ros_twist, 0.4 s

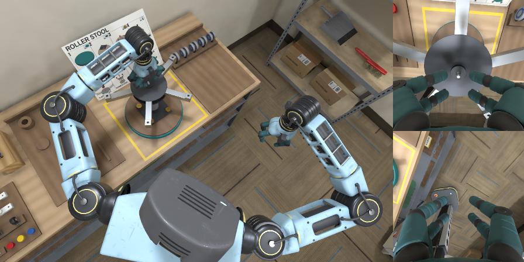R 404 -270 1126, 0 -1 -100, -12 -99 1, 36, tips 19 -26 131, 19 26 131, -19 26 131, -19 -26 131. L 552 233 1085, 1 0 -100, 80 -60 1, 31, tips 19 23 109, 19 -24 110, -19 -24 110, -19 24 110. Base. Camera 83 10 1861, 36 -1 -93, 19 -98 9

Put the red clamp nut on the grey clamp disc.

right_twist: {linear: {x: 0.000, y: 0.000, z: 0.000}, angular: {x: 0.00, y: 0.00, z: 0.00}}
right_gripper: {position: 0.036}
right_thumb: {thumb_x: 0.000, thumb_y: 0.000, thumb_z: 0.000}
right_index: {index_x: 0.000, index_y: 0.000, index_z: 0.000}
right_middle: {middle_x: 0.000, middle_y: 0.000, middle_z: 0.000}
right_ring: {ring_x: 0.000, ring_y: 0.000, ring_z: 0.000}
left_twist: {linear: {x: 0.000, y: -0.001, z: 0.009}, angular: {x: 0.00, y: 0.00, z: 0.00}}
left_gripper: {position: 0.030}
left_thumb: {thumb_x: 0.000, thumb_y: 0.000, thumb_z: 0.000}
left_index: {index_x: 0.000, index_y: 0.000, index_z: 0.000}
left_middle: {middle_x: 0.000, middle_y: 0.000, middle_z: 0.000}
left_ring: {ring_x: 0.000, ring_y: 0.000, ring_z: 0.000}
cmd_vel: {linear: {x: 0.000, y: 0.000}, angular: {z: 0.000}}
